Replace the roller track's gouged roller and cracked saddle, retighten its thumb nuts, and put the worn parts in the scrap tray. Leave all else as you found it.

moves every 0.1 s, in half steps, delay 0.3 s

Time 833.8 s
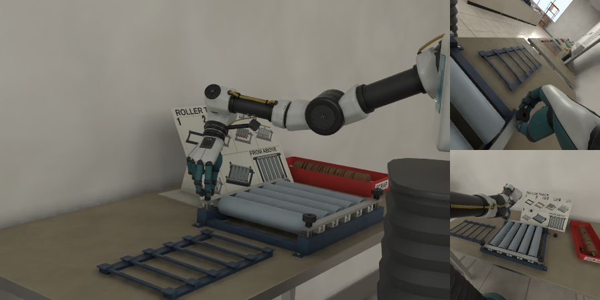C511 R495609674500600500462500408022t516529624i525565625m505566625r490542557l478541551e566552654

R501494498502558499500
R501496498501568502500
R501496498501568502500
R501494498501570502500
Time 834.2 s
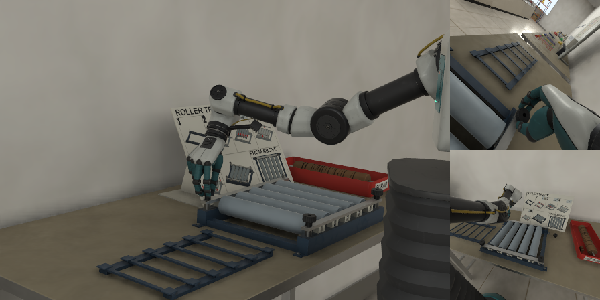C511 R495610674500600500449500414021t515528624i526564625m506566625r490542556l478542551e571559654

R499496498500568500500
R499496498500568500500
R499496498500568500500
R499494498502570499500
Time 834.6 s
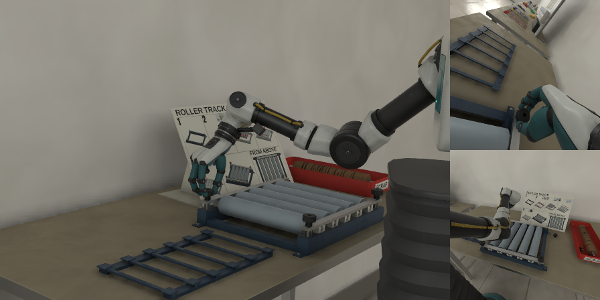C511 R495609674500600500417500444021t514528624i526564625m506566625r490542556l478542551e583572653

R499494498502568499500
R499496498502568499500
R499496498500568500500
R502496499500570500500t506539481r500501500
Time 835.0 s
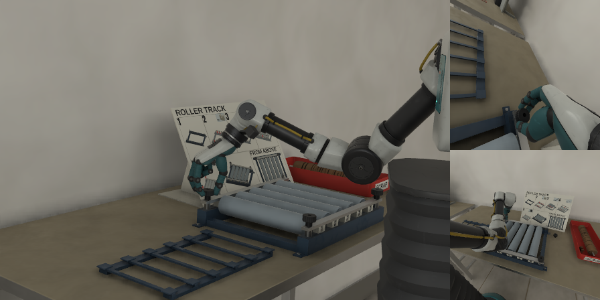C511 R495609674500600499401500487021t514528624i526564625m506566625r490542556l478542551e589580647

R502496499502568499500
R502496499502568499500
R501496498501568498500
R501496498502568499500
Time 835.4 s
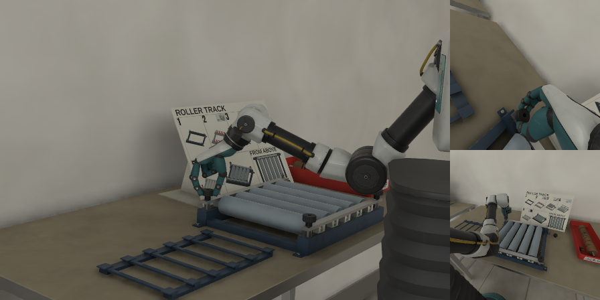C511 R495609674500600499405500531021t514528624i526564625m506566625r490542556l478542551e589583637

R501494498502568499500
R502494499500568500500
R502496499500568500500
R501496498500570500500
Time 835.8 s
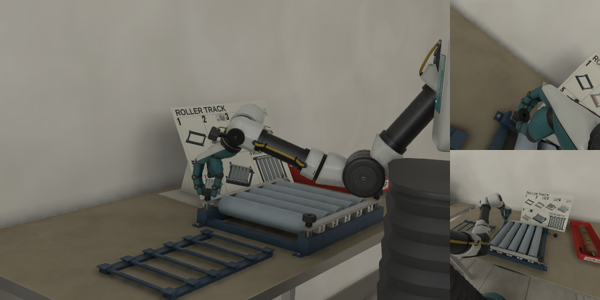C511 R495610674500600500428500569021t515528624i526564625m505565625r490543556l478542551e585583628

R501494498502566499500
R501494498499556498500
R502494499500542500500
R504494499500524500500
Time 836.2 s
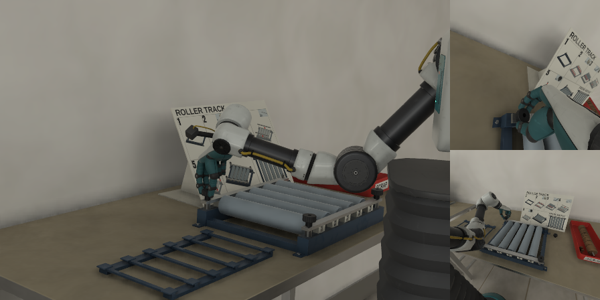C511 R495610674499600500465500594021t515528624i526564625m505565625r490543556l478542551e578579624

hold
Rt507540481i494478491
hold
hold
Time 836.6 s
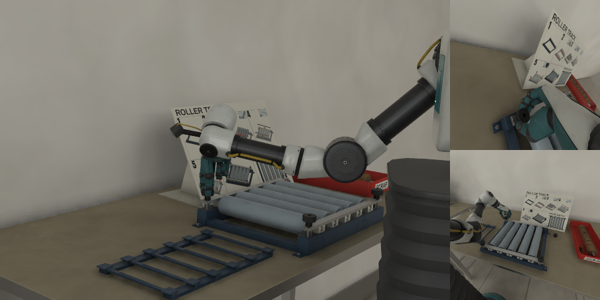C511 R495610674500600500494500600021t515528624i526564625m505565625r490543556l478542551e572574623

R503494497500514500500
R501494498500528500500t502540481m501482492
R501494498500538500500
R501494498500538500500
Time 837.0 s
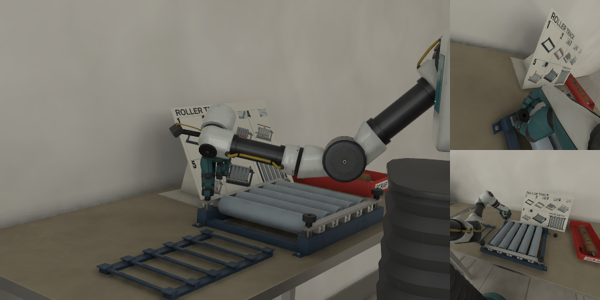C511 R495609674500600500495500600022t518528624i522565625m505564625r490543556l478542551e572574623

R501494498500526500500
hold
Rt501540481m499482491
hold
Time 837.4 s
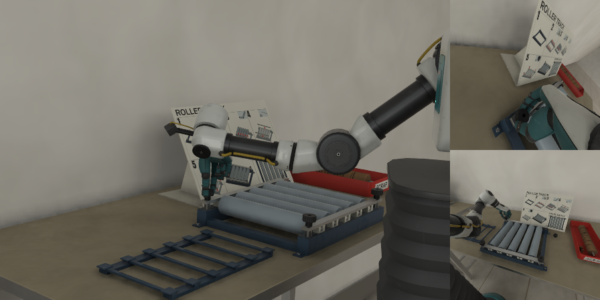C511 R495609674500600500516500599022t518527624i522565625m506564625r490543556l478542551e568569623

hold
R503494497500514500500
R503494497500530500500
R503496497500540500500
R503496497500538500500
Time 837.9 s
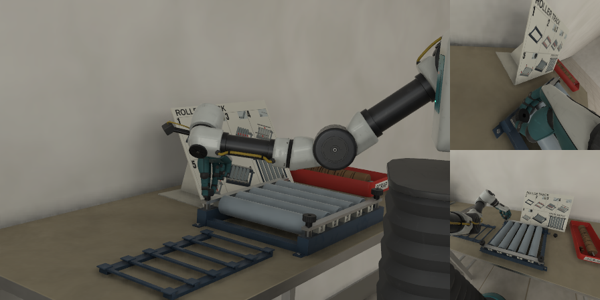C511 R495609674500600500521500598022t517527624i522565625m505564625r490543556l478542551e566567623

R503496497500524500500t502540481
hold
hold
hold
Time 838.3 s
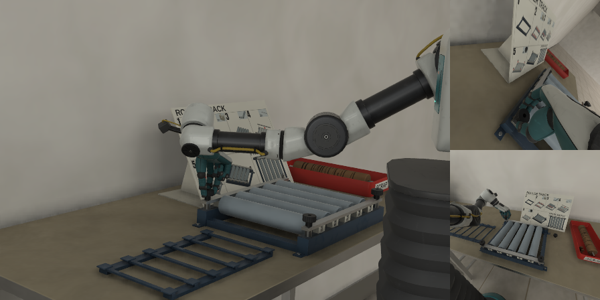C511 R495609674500600500544500590022t515528624i522565625m505565625r490543556l478542551e561561624

Rt501521493i500488496m500490496
Rt500501500i500499500m500499500
Rt500498500i499502500m500502500
Rt500497500i499505500m500504500
Rt500491499i499510499m500510499r500499502l500499501
Rt500487499i500514499m501513499r500497503l501498505
Rt500491500i501508500m501508500r500499505l500499504
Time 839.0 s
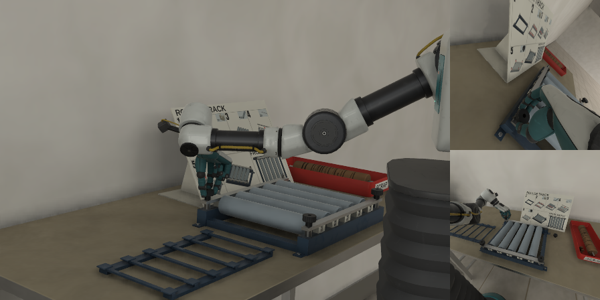C511 R495609674500600500546500589026t514525625i523566626m505566626r490543556l478542551e560559625

Rt500497500r500499503l501498504
R501496498500502500500t501502500i501499500r500500502l501499504
Rt501502500m500499500r500501504l501499504
R503496497500492500500r500501504
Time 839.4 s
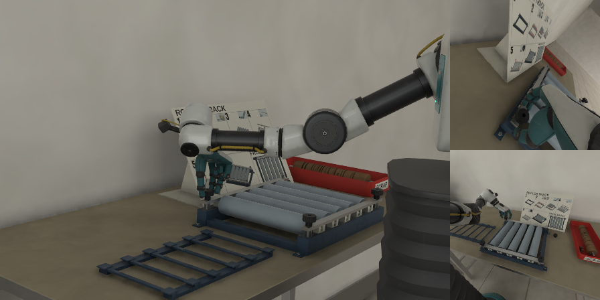C511 R495609674500600500545500589050t514514624i522579625m506578625r490541559l478540554e560559625

R502496499500476500500r500500502
R501498498500454500500r500499501l500500501
R501496498500434500500r500499501
R503496497500420500500
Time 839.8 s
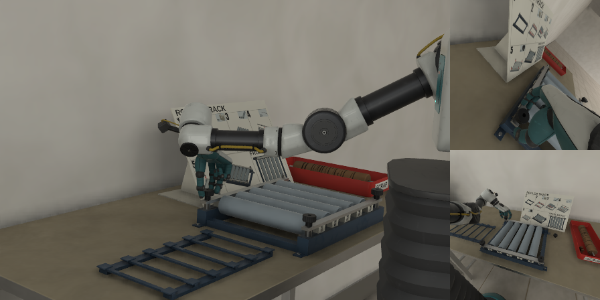C511 R495609674500600500545500589047t515515624i523578625m506578625r490542564l479539559e560559625

R503496497501414502500r500499501
R502496499501412502500
R501498498500412500500r500500501
R502496499502412499500
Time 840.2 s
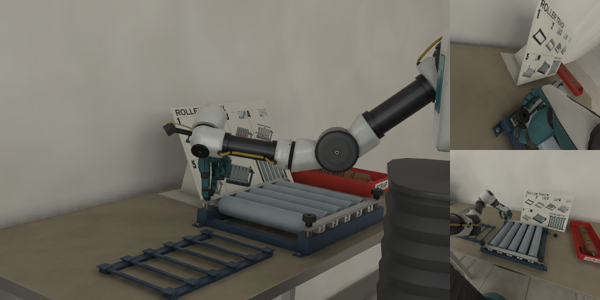C511 R495610674501600499508500600047t515516624i523578625m506578625r490541565l479539560e569571623

R503496497500414500500
R502496499501414502500
R501496498501414502500
R501496498501412502500
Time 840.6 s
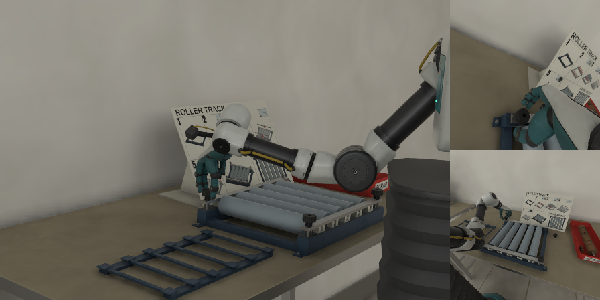C511 R495610674501600500452501588047t515516624i523578625m506578625r490540566l479539560e580580625

R501496498500412500500
R502496499500412500500
R502496499498412501500
R501496498498412501500
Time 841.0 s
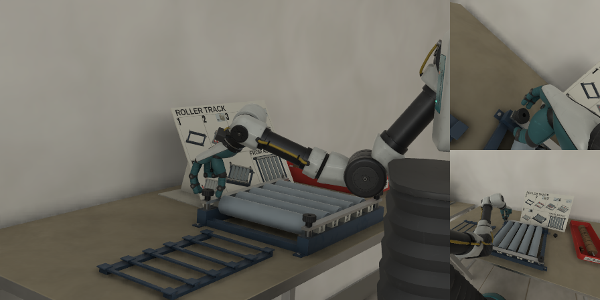C511 R495610674500600500412500548047t515516624i523578625m506578625r490540566l479539560e588584633

R501496498498412501500
R503496497499414498500
R502496499499414498500
R502494499499414498500
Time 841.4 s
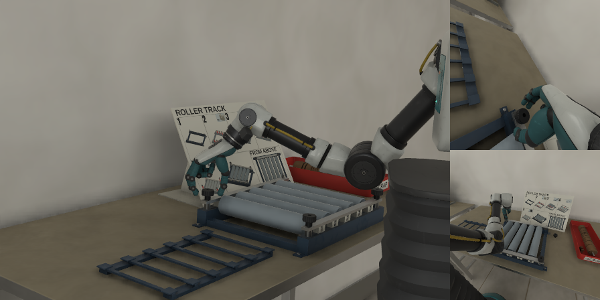C511 R495609674500600501400500492047t515516624i523578625m506578625r490540566l479539560e589580645

R502496499498412501500
R501494498498420501500
R503494497498436501500
R503494495500458500500
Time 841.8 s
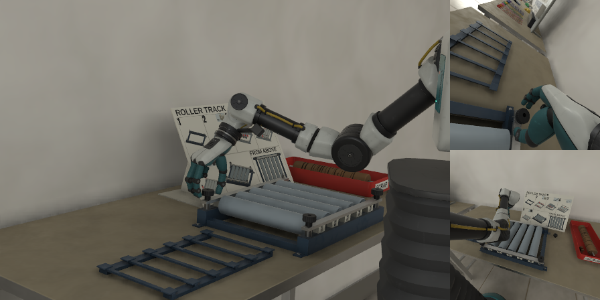C511 R495610674500600501420501440047t515516624i523578625m506578625r490540566l479539560e582571653

hold
hold
hold
hold
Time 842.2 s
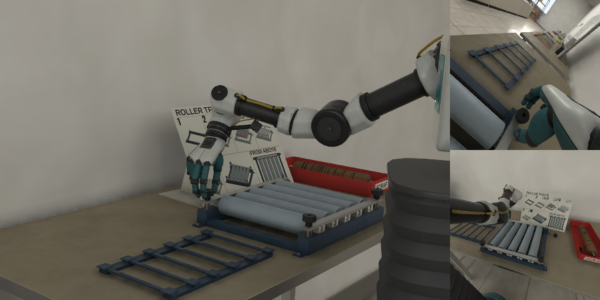C511 R495610674500600500453500412047t515516624i523578625m506578625r490540566l479539560e570557654

hold
Rt500505500i500496500m500495500
hold
Ri500496500m500495500
Rt500503500i500496500m500495500
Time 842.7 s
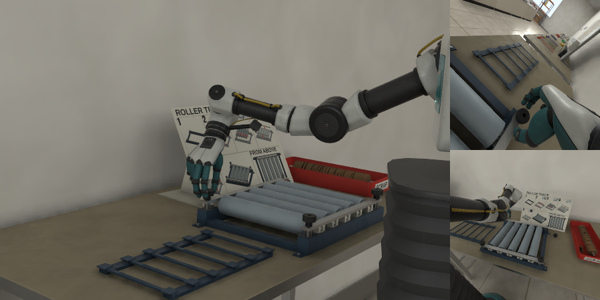C511 R495610674500600500455500410047t515516624i523578625m506578625r490540566l479539560e569556654

Rt500503500i500496500m500495500
Rt500503500i500496500m500495500
Rt500503500i500496500m500495500
Rt500503500i500496500m500495500
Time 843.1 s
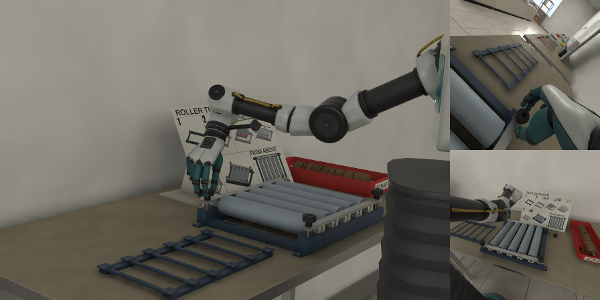C511 R495609674500600500455500411035t515521624i523572625m506571625r490540566l479539560e569556654

Rt500503500i500496500m500500499
Rt500504500i500496500m500501499
Rt500499500i500499500
Rt501515496i499494498m500490497r500500498l500500499
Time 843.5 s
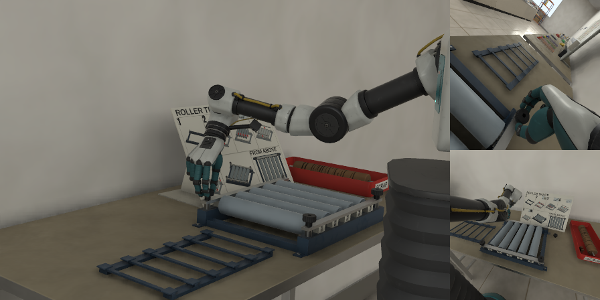C511 R495609674500600500455500411027t515524624i523567625m506566626r490540566l479539560e569556654

Rt502527491i498487496m499484495r500500497l501500497
Rm499486495r500500497
Rt503529489i498486495m500485494r500500497l501501497
Rt503531488i498485495m500484493r500500497l501500497
Rr500500497
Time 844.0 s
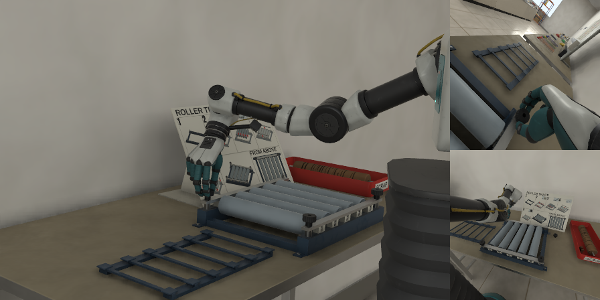C511 R495610674500600500455500411023t515527624i523566625m506565625r490540564l479539558e569556654

Rt503532487i498484495r500500497l500500498
Rt504533486m500483492r500501497l500500498
Rt504534486i498483494m500482492
R501496498500510500500t504534485r500501498l500501498
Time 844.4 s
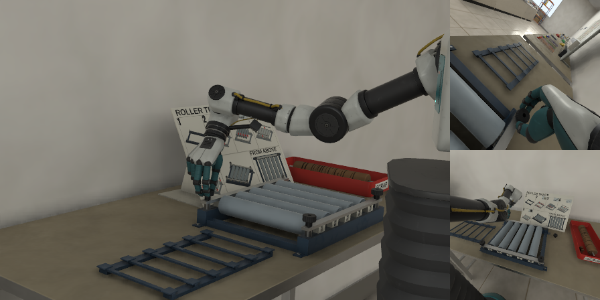C511 R495610674500600500455500410023t515527624i523565625m506565625r490540560l480539554e569556654

R503496497500522500500t504535485i498482494r500501498
R503496497500538500500t504536484i498482493m499481491
R503496497500548500500t505539481i497480492m499479490r500501499l500501499
R503496497500546500500r499501499
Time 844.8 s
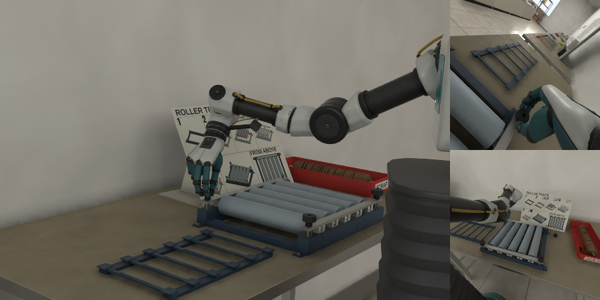C511 R495610674500600500452500412022t515528624i524565625m507565625r490541558l479540552e570557654

R503496497500536500500
R501496498500520500500t509539481i496482493r500501499l500501500
hold
Rt511539481m496477489
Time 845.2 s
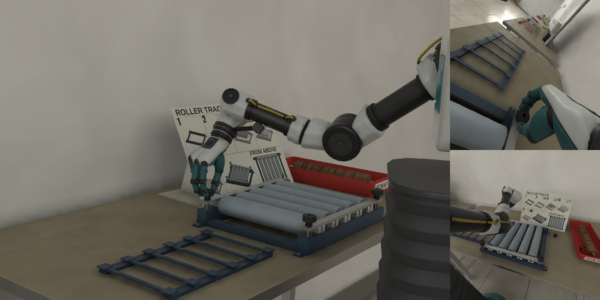C511 R495610674500600500430500429022t512528623i525564624m509566625r490542556l479541551e578567654

hold
hold
R503496497502512499500
R503496497502524499500t511540481
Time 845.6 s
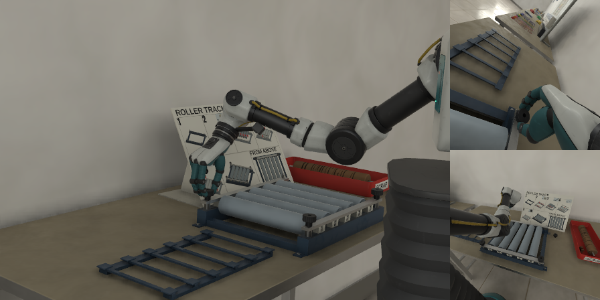C511 R495610674500600499426500433022t512528624i524564624m510566625r490543556l478542551e580569654

R503496497501530502500
R503496497500528500500
R503496497500518500500t512540480m495477488
hold
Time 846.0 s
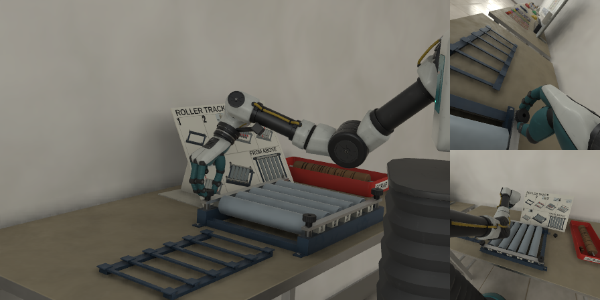C511 R495610674500600500420500440023t513527624i524564624m510566625r490543556l478542551e581570653

hold
R503496497
Rt513541480m494476488
R503496497500508500500
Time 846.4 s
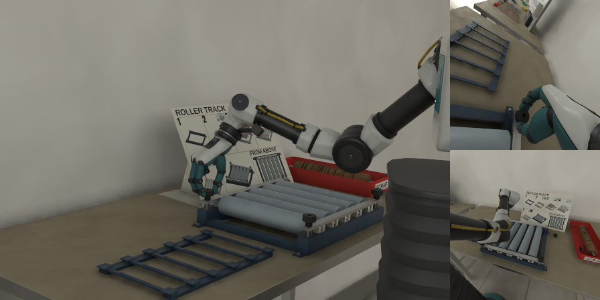C511 R495610674500600500414500448023t513527624i524565625m511566625r490543556l478542551e584573652

R503496497500518500500
R501496498500526500500t511540480i497481493m499479490
R501496498500528500500
R501496498500524500500
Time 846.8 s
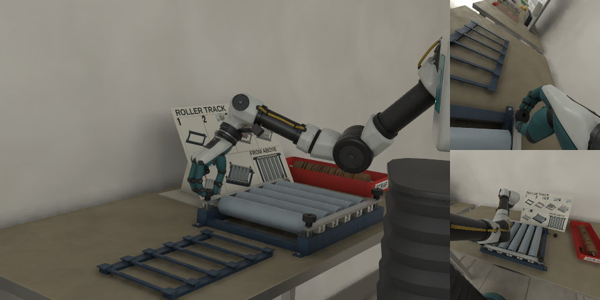C511 R495610674500600500413500451022t516528624i524565625m505564625r490543556l478542551e584573652

R501496498500516500500m502481491
hold
hold
R503496495i497480492m499479489
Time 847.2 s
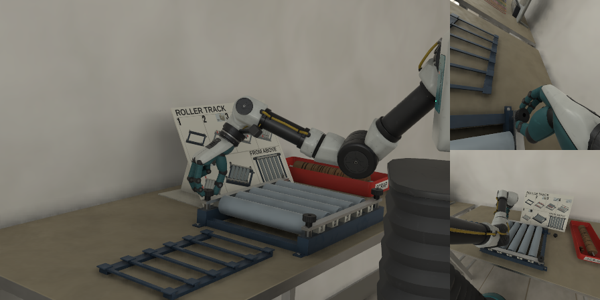C511 R495610674500600500407500464022t516528624i524565625m503564625r490543556l478542551e587576651

hold
R503496495500510500500
R504496493500518500500
R504496493500524500500
R502496493500524500500
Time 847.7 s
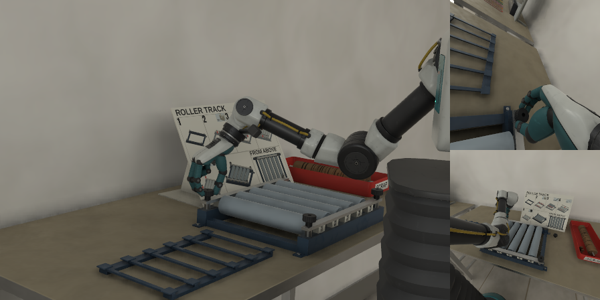C511 R495610674500600500406500466022t517527624i525565625m508564625r490543556l478542551e587576650

R503496495500516500500
hold
R503496495500504500500
Rt513540480m496477488
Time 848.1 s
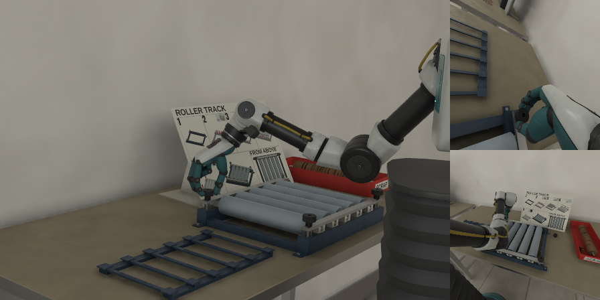C511 R495610674500600500403500478022t515528624i526565625m509565625r490543556l478542551e588578648

hold
hold
R501496496500510500500t513539480i495479492m505485493
R501496496500520500500m506488495
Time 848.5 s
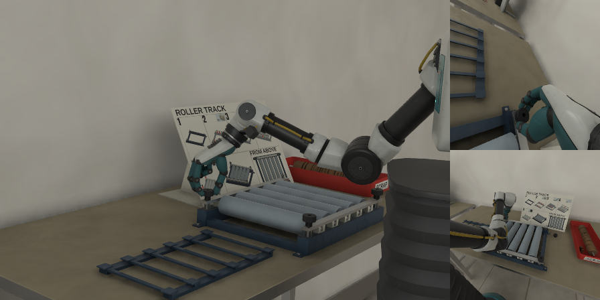C511 R495610674500600500402500481022t514528624i526565625m506565625r490543556l478542551e589579648

R500496494500526500500i494478491m504486494
R501496489500524500500t511538481i494476491m501483492
R501494489500516500500
hold
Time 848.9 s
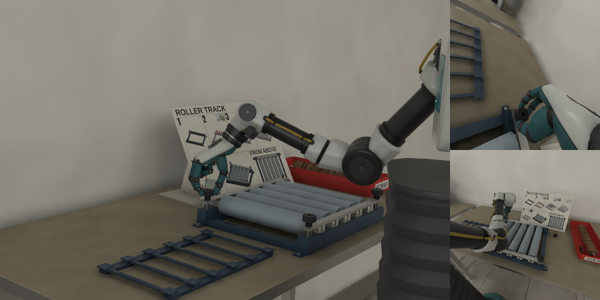C511 R495610675500600500401500486020t516529623i526567625m504562624r490543556l478542551e589580647

hold
hold
R500494492500498500500t508521493i497488496m501491496
R500494492500494500500t500499500i500499500m500499500
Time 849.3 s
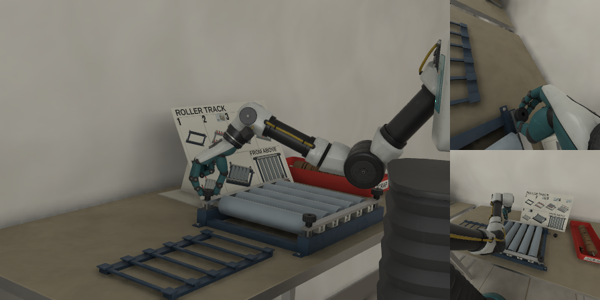C511 R495610675500600500400500496020t514529623i525566625m504562624r490543556l478542551e590581645

Rt500498500i500502500m500502500
R502490493t501497500i500504500m499504500
R505474497500504500500t502491500i500511500m500511500r500499502l500499501
R510456506500506500500t502486500i499512500m501516500r500497503l501497503
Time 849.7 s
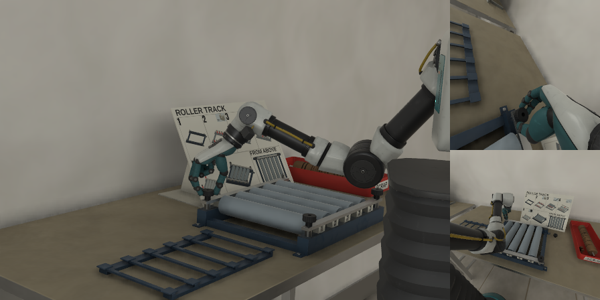C511 R495609674500600500400500494023t513526624i525567625m504563625r490543556l478542551e589581645

R532446533t501490500i499507500m502513500r500498506l500499504
R556452562t500496500m502505500r500499504l500499503
R577468587499498498500l500501504
R583480594t500501501r500500502l501499504
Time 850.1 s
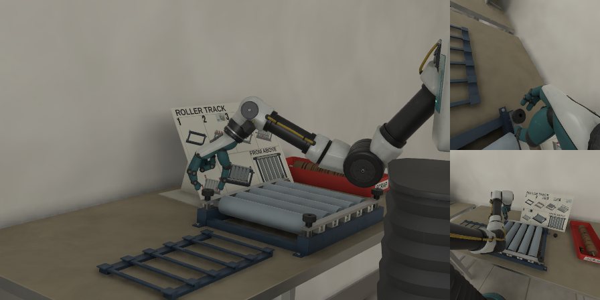C511 R496604675500600500400500496047t515516624i525578625m504577625r490541558l479540553e589580646

R586488597500496500500l501499504
R586492595r500500502
R587496595r500500502
R589496594498498501500r500500502
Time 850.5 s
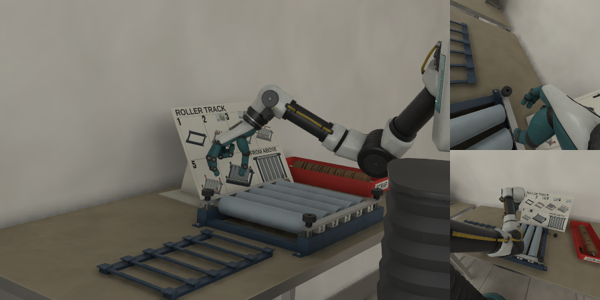C511 R510599691500600500400500495050t515514624i524579625m506579625r490540562l479539558e601577662

R587498595r500500502
R586498595500498500500
R586498595500500500500
R588498597500504500500
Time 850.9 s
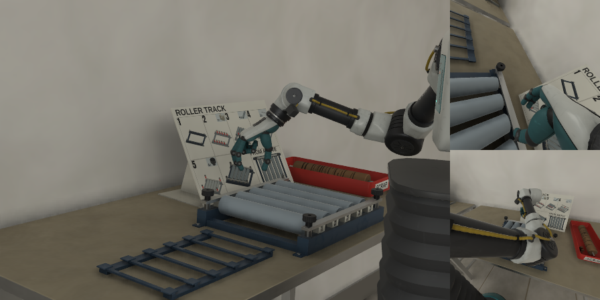C511 R527599710500600500400500493049t515514625i524579625m506579625r490540565l479539559e621566680

R588498597500510500500
R586500595500514500500
R586502595500514500500
R585508593500514500500
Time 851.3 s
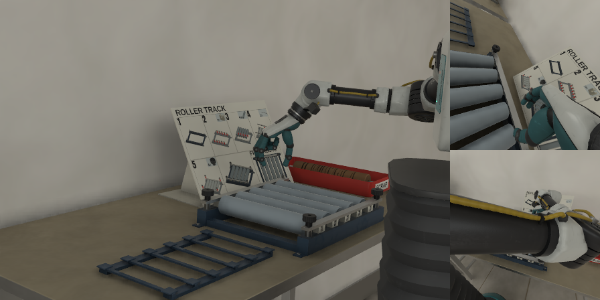C511 R543599728500600500400500494049t515514625i524579625m506579625r490540566l479539559e636547692

R580524588500514500500
R573540578500514500500
R553554550499510498500
R530552525
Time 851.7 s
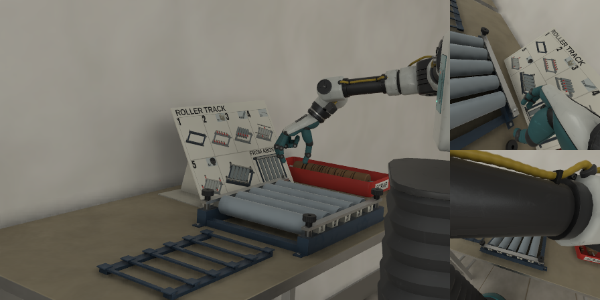C511 R559601747499600500400499504049t515514625i524579625m506579625r490540566l479539559e641531697

R512534505
R503514497
hold
R500496494
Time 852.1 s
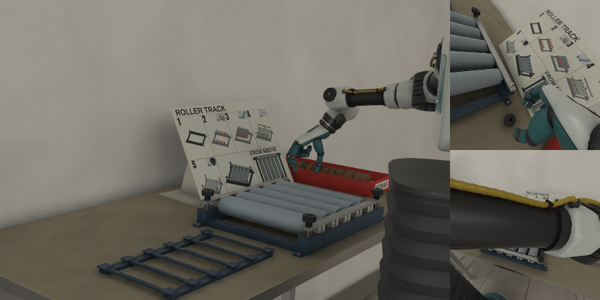C511 R568611757500600499400500509049t515514625i524579625m506579625r490540566l479539559e638540695

hold
hold
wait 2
R500494494
hold
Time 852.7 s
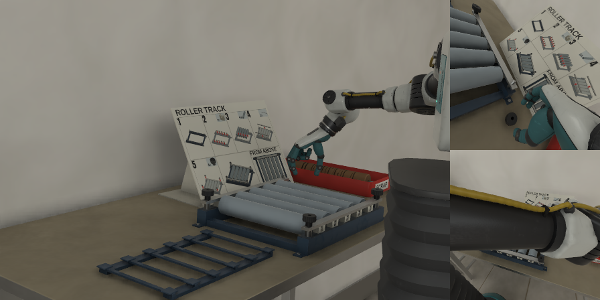C511 R568612757500600500400500509049t515514625i524579625m506579625r490540566l479539559e637542694

R500496494
hold
hold
hold
R500510492
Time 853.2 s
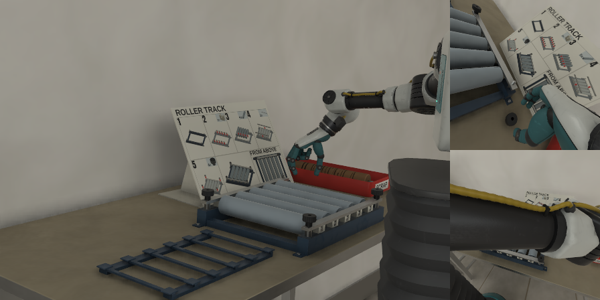C511 R568612757500600500400500509049t515514625i524579625m506579625r490540566l479539559e637542694

R499526490
R499538490
R500538494
R500536494
R500532494
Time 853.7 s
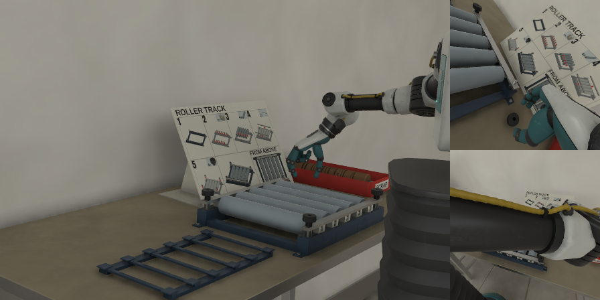C511 R568615756500600500400500509049t515514625i524579625m506579625r490540566l479539559e637544693

R500524494
R501514496
R501506496
hold
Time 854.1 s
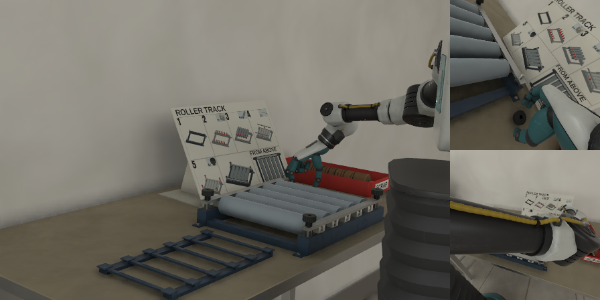C511 R568622756500600500400500509049t515514625i524579625m506579625r490540566l479539559e633550691

R501498496
hold
hold
hold
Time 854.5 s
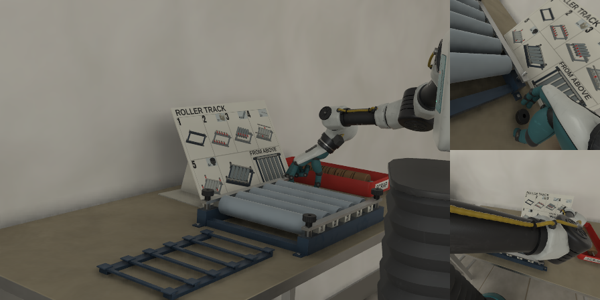C511 R568625756500600500400500509049t515514625i524579625m506579625r490540566l479539559e630552690

Rt500505500i500495500m500496501
hold
Rt500505500i500495500m500495500
Rt500505500i500495500m500494500
Rt500504500i500495500m500495500
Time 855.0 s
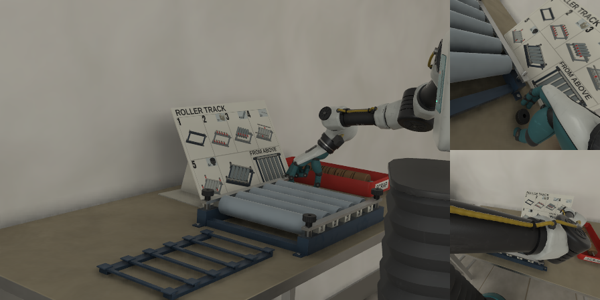C511 R568625756500600500400500509045t515517625i524576625m506577625r490540566l479539559e630552690

Rt500505500i500495500m500495500
Rt500505500i500495500m500495500
Rt500505500i500495500m500495500
Rt500505500i500495500m500495500
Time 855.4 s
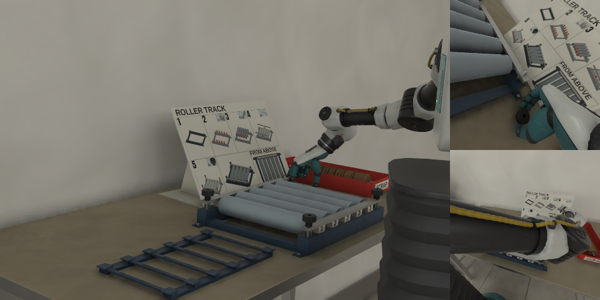C511 R568625756500600500400500509033t515522625i524570625m506571626r490540566l479539559e630552690

Rt500502500i499500500m500499500
Rt501512497i499496499m500495498r500500499l500500499
Rt502523493i498491497m500490496r500500497l500500498
Rt503530489i498486496m500486494l501500497
